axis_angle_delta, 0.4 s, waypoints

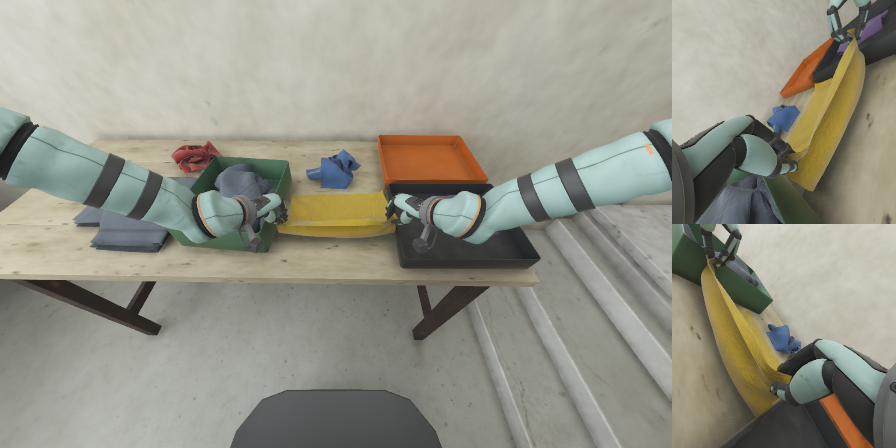R 537 -143 892, 25 14 -96, 83 47 28, 0, tips 14 34 103, 18 47 104, 4 46 104. L 536 136 893, 24 -13 -96, -84 47 -28, 0, tips 11 -33 105, 18 -44 106, 3 -42 106. Base. Head 0 40. Camera 170 0 1318, 64 0 -77, 0 -100 0

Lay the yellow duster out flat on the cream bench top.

right position: -4.9 0.0 -3.3; rotation: -0.29 0.49 -0.82 4.7; thumb: 0.0 0.6 -0.2; index: -0.1 -0.5 -0.2; middle: 0.0 -0.1 0.0
left position: -4.9 0.1 -3.3; rotation: 0.24 0.49 0.84 4.7; thumb: 0.3 -1.5 -0.5; index: -0.1 1.1 -0.4; middle: 0.0 0.5 -0.2
